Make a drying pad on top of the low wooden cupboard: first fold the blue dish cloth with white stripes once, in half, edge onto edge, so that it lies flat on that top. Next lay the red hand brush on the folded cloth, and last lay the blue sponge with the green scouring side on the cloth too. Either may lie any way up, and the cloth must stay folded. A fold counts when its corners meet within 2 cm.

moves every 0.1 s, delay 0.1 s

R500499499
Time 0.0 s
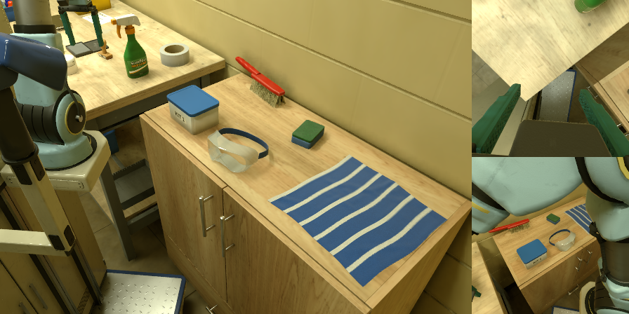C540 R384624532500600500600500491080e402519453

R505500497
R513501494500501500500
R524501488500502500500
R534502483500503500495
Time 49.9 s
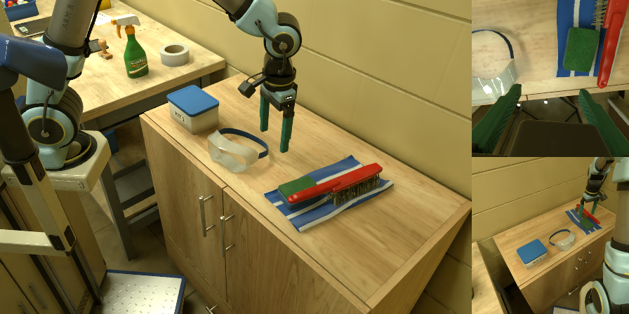C540 R522637425500600500546500411078e446525428

done
